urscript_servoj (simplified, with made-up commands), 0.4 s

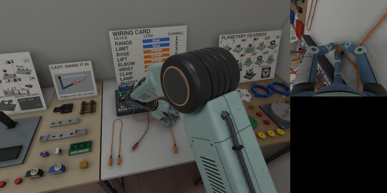R joints -17 32 100 -49 69 -35, 446 -29 14, -7 -71 -70, 8 69 -72, 12, tips 0 -19 146, 11 3 144, -12 3 144. Torso joints 146. Base. Camera 63 195 598, 68 -13 -72, -19 -98 0
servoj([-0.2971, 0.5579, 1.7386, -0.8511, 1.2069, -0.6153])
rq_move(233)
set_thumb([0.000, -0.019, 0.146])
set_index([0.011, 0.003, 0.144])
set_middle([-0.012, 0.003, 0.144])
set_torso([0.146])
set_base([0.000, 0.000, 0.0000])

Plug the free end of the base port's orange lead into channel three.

servoj([-0.2976, 0.5355, 1.7384, -0.8423, 1.2185, -0.6270])
rq_move(255)
set_thumb([0.000, -0.019, 0.147])
set_index([0.000, 0.003, 0.138])
set_middle([0.000, 0.002, 0.138])
